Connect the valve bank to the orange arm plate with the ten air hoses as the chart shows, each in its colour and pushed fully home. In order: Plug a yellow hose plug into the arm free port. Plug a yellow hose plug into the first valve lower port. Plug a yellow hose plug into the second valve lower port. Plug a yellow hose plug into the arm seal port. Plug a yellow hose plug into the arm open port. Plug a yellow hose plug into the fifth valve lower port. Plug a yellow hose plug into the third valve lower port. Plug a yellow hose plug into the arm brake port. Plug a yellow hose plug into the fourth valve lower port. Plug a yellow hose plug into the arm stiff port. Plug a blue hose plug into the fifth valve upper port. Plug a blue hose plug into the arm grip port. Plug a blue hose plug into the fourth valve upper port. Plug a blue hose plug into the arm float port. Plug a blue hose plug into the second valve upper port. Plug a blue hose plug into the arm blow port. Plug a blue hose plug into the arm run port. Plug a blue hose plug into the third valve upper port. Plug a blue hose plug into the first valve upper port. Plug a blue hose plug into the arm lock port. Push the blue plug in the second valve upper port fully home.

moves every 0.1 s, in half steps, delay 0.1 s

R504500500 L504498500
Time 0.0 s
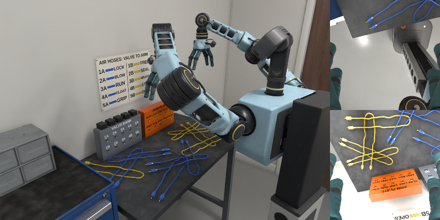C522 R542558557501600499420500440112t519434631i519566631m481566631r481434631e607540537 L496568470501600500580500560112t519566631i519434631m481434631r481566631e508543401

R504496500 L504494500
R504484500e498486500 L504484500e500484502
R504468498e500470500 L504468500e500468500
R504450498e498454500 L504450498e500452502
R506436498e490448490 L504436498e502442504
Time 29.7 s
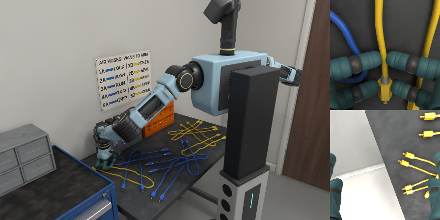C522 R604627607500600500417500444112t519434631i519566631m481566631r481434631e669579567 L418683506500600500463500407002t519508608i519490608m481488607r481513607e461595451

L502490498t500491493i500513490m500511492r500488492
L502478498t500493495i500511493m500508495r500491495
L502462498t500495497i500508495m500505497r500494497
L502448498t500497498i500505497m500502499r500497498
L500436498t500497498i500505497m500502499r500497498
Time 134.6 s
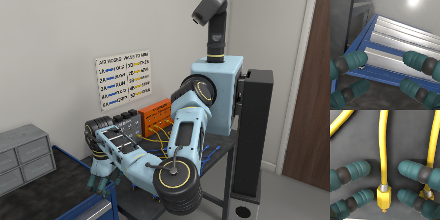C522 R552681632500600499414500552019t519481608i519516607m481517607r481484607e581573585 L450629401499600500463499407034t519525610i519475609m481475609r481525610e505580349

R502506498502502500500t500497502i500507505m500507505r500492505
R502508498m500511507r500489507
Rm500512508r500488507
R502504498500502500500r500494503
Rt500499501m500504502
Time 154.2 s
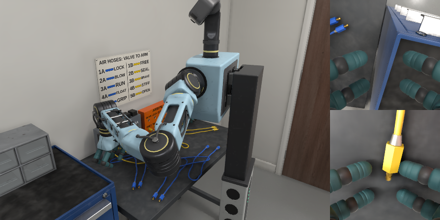C522 R535682640500600500416500555025t519479609i519521609m481521609r481480609e587582607 L445629437499600500455500411034t519525610i519475609m481475609r481525610e495579380

hold
hold
Rt500499501
hold
hold
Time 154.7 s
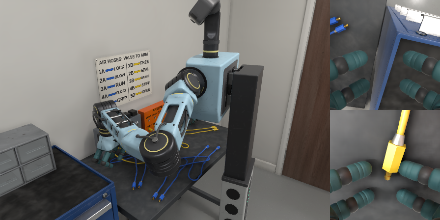C522 R536682639500600500416500555025t519479609i519521609m481521609r481480609e588581607 L445629437499600500455500411034t519525610i519475609m481475609r481525610e495580380

R494500492500504500500
R486500484498508500500
R474500476498514500500t500499501
R468502472498516500500
R464502468500518500500
R464502464500518500500
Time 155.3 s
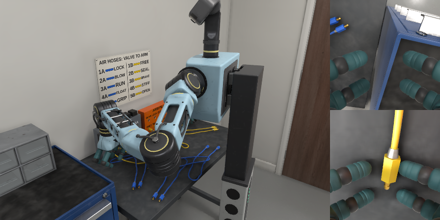C522 R532682636500600499421501561026t519479609i519521609m481521609r481479609e587583606 L445629437499600500455500411034t519525610i519475609m481475609r481525610e495580380

R468502466500516500500
R474502472500514500500
R482502480
hold
hold
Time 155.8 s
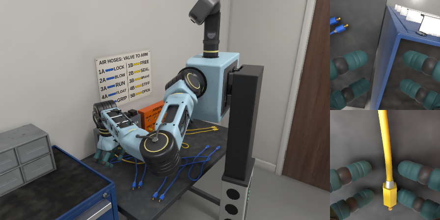C522 R526682631500600499427501568026t519479609i519521609m481521609r481479609e585585606 L445629437499600500455500411034t519525610i519475609m481475609r481525610e495580380

hold
hold
Rt500505500i500495500m500495500r500505500
hold
Rt500505500i500495500m500495500r500505500
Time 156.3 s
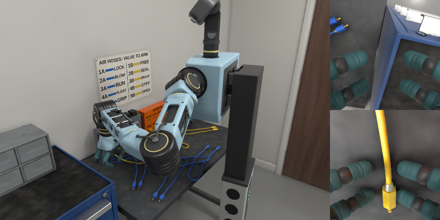C522 R526682630500600499427501568019t519483609i519518609m481518609r481482609e585586606 L445629437499600500455500411034t519525610i519475609m481475609r481525610e495580380

Rt500505500i500495500m500495500r500505500
Rt500505500i500495500m500495500r500505500
Rt500505500i500495500m500495500r500505500
Rt500505500i500495500m500501500r500499500
Rt500505500i500495500
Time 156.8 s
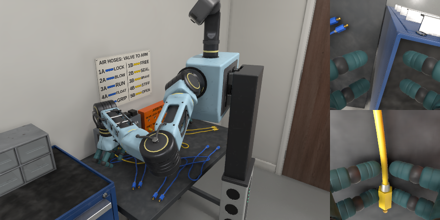C522 R526682630500600499427501568005t519490609i519511609m481514609r481487609e585586606 L445629437499600500455500411034t519525610i519475609m481475609r481525610e495580380

Rt500505500i500495500
Rt500502500i500499500r500501500
Rt500505496i500493495m500492496r500508496
Rt500509492i500486489m500485490r500515490
Rt500512489i500482483m500481485r500518485
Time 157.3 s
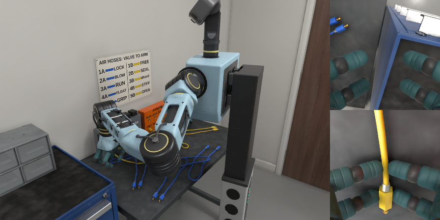C522 R526682630500600499427501568003t519491609i519510609m481513608r481488608e585586606 L445629437499600500455500411034t519525610i519475609m481475609r481525610e495580380

R502496500
R502486498i500483485m500483486r500516487
R502472498
R500456498
R500442498
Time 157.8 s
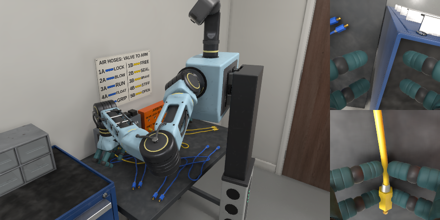C522 R526678630500600499427501568002t519491609i519510608m481513608r481488608e586583607 L445629437499600500455500411034t519525610i519475609m481475609r481525610e495580380

R500434498
R500440498
R502452500
R502470500
hold
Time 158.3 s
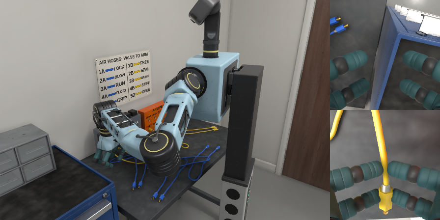C522 R526668630500600499427500568002t519491609i519510608m481513608r481488608e589575609 L445629437499600500455500411034t519525610i519475609m481475609r481525610e495580380

hold
hold
hold
R504488496
R508472492
R520452484500498502500
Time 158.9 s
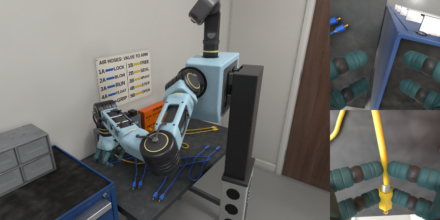C522 R526666630500600499427501568002t519492609i519510608m481513608r481488608e589573609 L445629437499600500455500411034t519525610i519475609m481475609r481525610e495580380

R534438478500490500500
R542440473500474500500
R544452475498456500500
R542468483498438500500
R538480491498424500500
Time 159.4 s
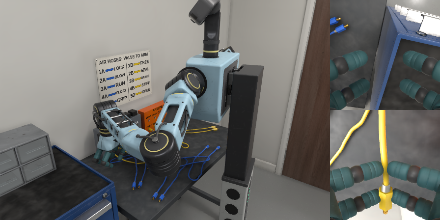C522 R533656626499600499415500553002t519492609i519510608m481513608r481489608e590552611 L445629437499600500455500411034t519525610i519475609m481475609r481525610e495580380

R536488496498416500500
R534490500500412498500
R532492500500412500500
R532492500500412500500
R530492500500414500500
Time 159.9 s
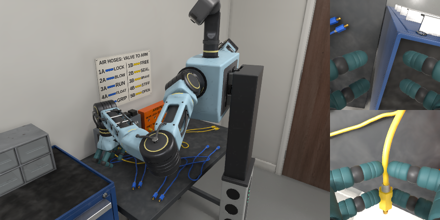C522 R539654626500600499400500496002t519492609i519510608m481513608r481488608e590543611 L445629437499600500455500411034t519525610i519475609m481475609r481525610e495580380

R530492500500420498500
R526492500500434498500
R520494500498450498500
R512494500498470500500
hold
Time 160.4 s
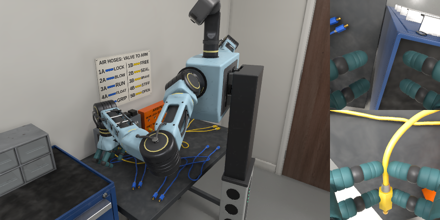C522 R544653626501600499411500454002t519492609i519510608m481513608r481488608e590539610 L445629437499600500455500411034t519525610i519475609m481475609r481525610e495580380

hold
hold
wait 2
B500501500
B500502500
B500504500
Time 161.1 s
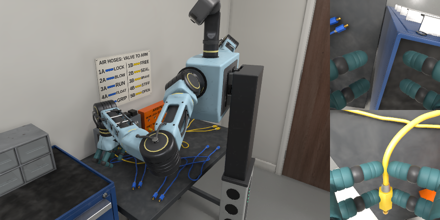C522 R544653626501600498412500452002t519492609i519510608m481513608r481489608e589539609 L445629437499600500455499411034t519525610i519475609m481475609r481525610e495580379

B499505500
R502498498502498500500 B499507500
B499508500
B499509499
R500500498500500500500 B499509499
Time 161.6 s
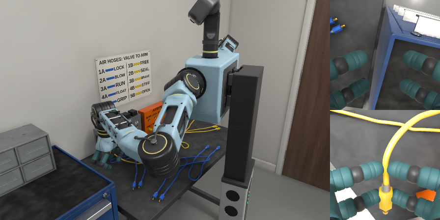C522 R543653622501600499412500452002t519492609i519510608m481513608r481489608e588539606 L444629434499600500455499411034t519525610i519475609m481475609r481525610e494580376

B499510500
B499510500
R502498498 B499510500
B499510499
B498510499
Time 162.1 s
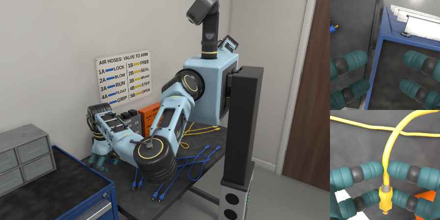C522 R541653617501600499412500452002t519492608i519509608m481513608r481489608e587539601 L442629429499600500455500411034t519525610i519475609m481475609r481525610e492580371

B498510500
B499509500
B500508500
B500506500
B499505500
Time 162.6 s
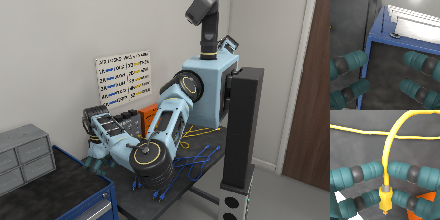C522 R540652613501600499412500452002t519492608i519509608m481513608r481489608e585539597 L440629425499600500455500411034t519525610i519475609m481475609r481525610e490580367

B499503499
B500502500
hold
B500503500
B499505499
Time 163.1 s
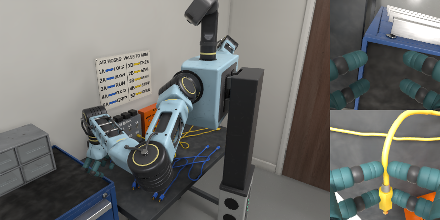C522 R539653612501600499412500452002t519492608i519509608m481513608r481489608e585539595 L440629424499600500455500411034t519525610i519475609m481475609r481525610e490580366

B499508499
B499509500
B499509500
B499507500
B499505500
